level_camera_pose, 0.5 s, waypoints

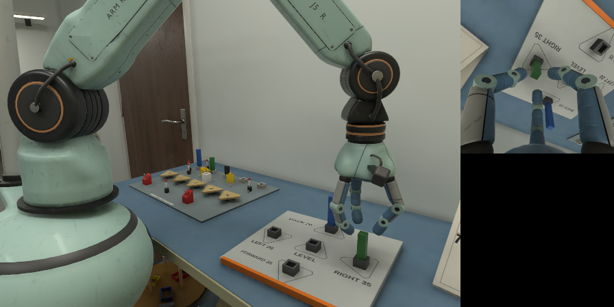R 222 252 487, 2 100 -1, -77 2 64, 37, tips 0 -26 146, 23 13 147, -23 14 147. Base. Camera 348, -1 23 97, 100 4 0
R555563372502600499423502564037t500500500i500500500m500500500 B500500500

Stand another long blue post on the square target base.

R544555394502600500424501565037i499500500m500500499
